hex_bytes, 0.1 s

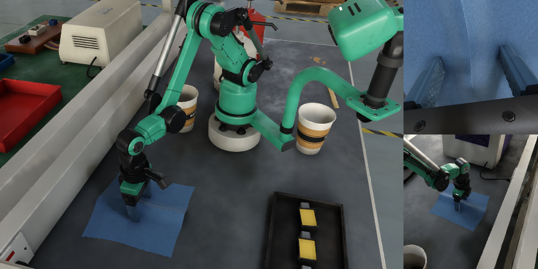R -128 573 462, 0 100 0, -26 0 -97, 57. Camera 587, 0 63 78, 100 -1 0

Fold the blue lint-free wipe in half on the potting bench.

800800800800800800524
